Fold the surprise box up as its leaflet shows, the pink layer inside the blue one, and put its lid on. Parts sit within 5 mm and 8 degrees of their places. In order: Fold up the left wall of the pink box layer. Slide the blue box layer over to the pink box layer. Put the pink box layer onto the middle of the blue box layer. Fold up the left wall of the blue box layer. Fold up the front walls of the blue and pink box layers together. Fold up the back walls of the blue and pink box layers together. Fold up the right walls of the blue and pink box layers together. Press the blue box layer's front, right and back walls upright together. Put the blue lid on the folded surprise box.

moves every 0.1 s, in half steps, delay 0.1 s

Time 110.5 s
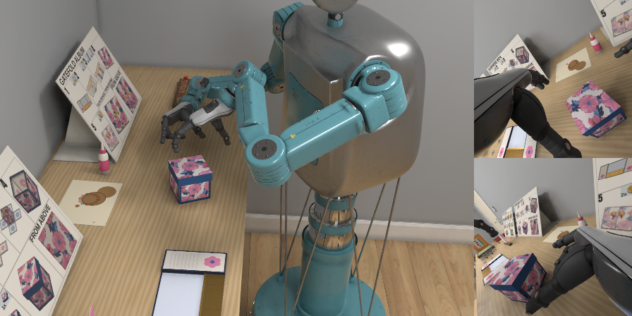C533 R469736646530534411405500468072t515484622i521604625m505537603e542724728 L486717605493600496593508535096t515525616i521381616m504381618e525691546

hold
hold
hold
hold
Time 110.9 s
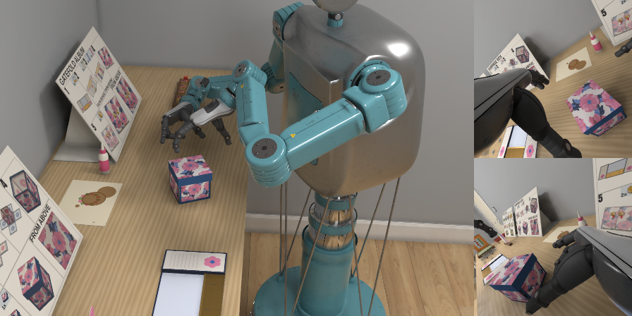C533 R469736646530534411405500468072t515484622i521604625m505537603e542724728 L486717604494600496593507535096t515525616i521381616m504381618e525690545

hold
hold
hold
hold
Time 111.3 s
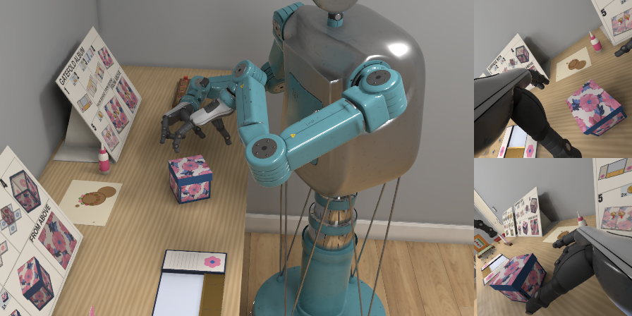C533 R469736646530534411405500468072t515484622i521604625m505537603e542724728 L486717604494600496593507535096t515525616i521381616m504381618e525690545

hold
hold
hold
hold
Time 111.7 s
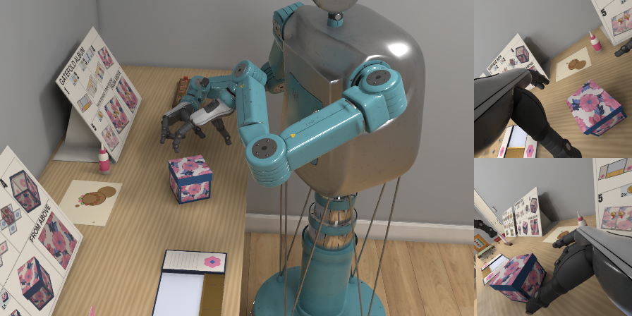C533 R469736646530534411405500468072t515484622i521604625m505537603e542724728 L486717604494600496593507535096t515525616i521381616m504381618e525690545

done
